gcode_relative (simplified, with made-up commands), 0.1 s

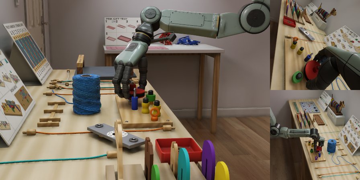R 610 69 64, 0 -1 -100, 56 83 -1, 73, tips 20 9 149, 31 100 150, 8 101 150, -13 52 67. Camera 514 1228 318, 7 -97 -21, -100 -8 1

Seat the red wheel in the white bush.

G91 G1 X-0.2 Y-0.3 Z-1.3 A0.0 B0.0 C0.0 S57.4
